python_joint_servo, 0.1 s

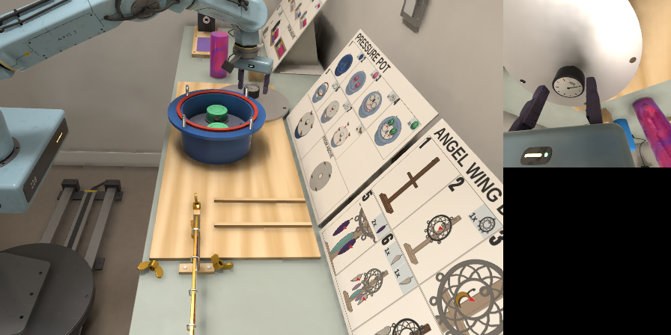R joints -10 61 35 61 -56 80 -49, 660 286 63, 0 0 -100, -94 34 0, 62. Torso joints 448. Base. Camera 565 -737 549, 11 79 -60, 99 -8 8
arm.servo_j([-0.178, 1.063, 0.619, 1.059, -0.980, 1.399, -0.862])
arm.gripper.move(0.062)
torso.move(0.448)
base.move(0.000, 0.000, 0.000)

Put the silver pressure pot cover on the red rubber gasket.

arm.servo_j([-0.177, 1.075, 0.617, 1.067, -0.978, 1.376, -0.848])
